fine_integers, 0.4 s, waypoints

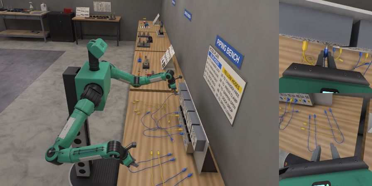R 383 -554 216, 55 27 -79, 43 -90 0, 33. L 742 275 233, 38 0 -92, -1 -100 0, 13. Base. Camera 387 -1402 1184, 1 87 -50, 100 1 3
38303,-55403,21645,-27712,-6292,-9493,3283,74209,27490,23265,30807,-215,6099,1286,0,0,0

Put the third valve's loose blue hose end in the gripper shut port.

38317,-55432,21614,-27723,-6238,-9496,3283,75276,27517,23224,30794,-227,6114,0,4,0,-4
